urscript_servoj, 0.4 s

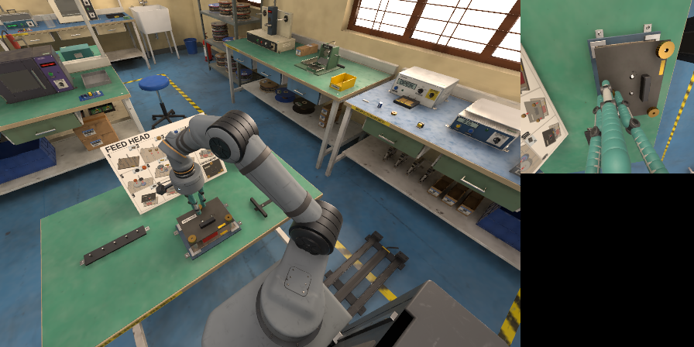R joints 61 -86 43 84 -17 62 61, 524 42 82, 0 0 -100, -80 -59 0, 25. Torso joints 726. Base. Camera 6 122 760, 56 -40 -72, -58 -81 0
servoj([1.0666, -1.4996, 0.7482, 1.4664, -0.2933, 1.0896, 1.0718])
rq_move(205)
set_torso([0.726])
set_base([0.000, 0.000, 0.0000])

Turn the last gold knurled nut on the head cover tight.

servoj([1.1075, -1.5394, 0.7697, 1.4262, -0.2959, 1.1097, 2.0272])
rq_move(220)
